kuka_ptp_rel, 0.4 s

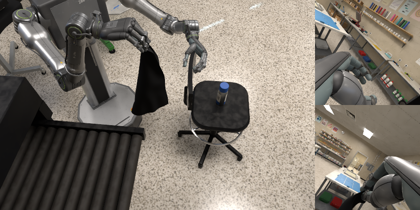R joints 77 11 91 42 -80 6, 766 39 1510, 44 51 -74, 55 49 67, 0, tips 16 49 148, 27 61 150, 5 57 149, -15 58 145, -33 59 130. L joints 30 37 102 59 -52 67, 765 279 1213, 34 -89 -31, -94 -35 0, 37, tips 17 -29 148, 25 -83 149, 5 -83 149, -15 -84 145, -32 -86 130. Torso joints 839. Camera 1396 -334 2145, -48 30 -82, 61 79 -7

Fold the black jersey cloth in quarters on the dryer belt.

R: PTP_REL {A1 0.06, A2 -0.10, A3 0.00, A4 -0.10, A5 -0.05, A6 0.01}
R: GRIP(0.3)
L: PTP_REL {A1 -0.08, A2 0.06, A3 -0.01, A4 0.09, A5 0.10, A6 -0.05}
L: GRIP(37.0)
